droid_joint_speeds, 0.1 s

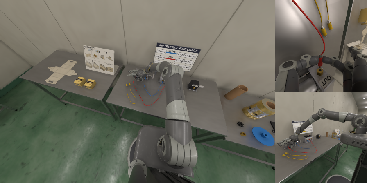R joints -4 74 19 60 19 48 -113, 751 348 48, 5 64 -76, 6 76 64, 6, tips 0 -17 157, 30 95 176, 0 12 159, -30 100 175. Torso joints 882. Base. Camera 10 171 889, 55 11 -83, 19 -98 0

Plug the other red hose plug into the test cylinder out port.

[-0.03, 0.07, -0.03, -0.19, -0.06, 0.13, 0.02, 1.00, 0.000, 0.000, 0.000, 0.000, 0.000, 0.000, 0.000, 0.000, 0.000, 0.000, 0.000, 0.000, 0.000, 0.000, 0.000, 0.00]
